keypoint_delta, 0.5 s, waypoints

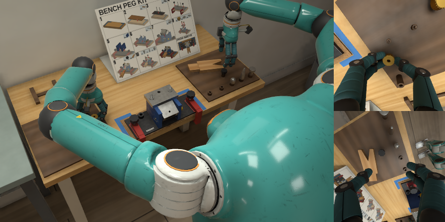R 249 792 979, 1 100 0, 17 0 -98, 76, tips 0 -47 146, 12 46 147, -12 46 147. L -241 906 755, 0 100 0, -100 0 -2, 17, tips 0 18 145, 12 -17 147, -12 -16 146. Base. Camera 934, 2 75 66, 100 -3 0

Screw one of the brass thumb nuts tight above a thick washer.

R500500500499500504501500496t500500500i500500500 L518456503516501501485501501t500489496i500510497m500508497
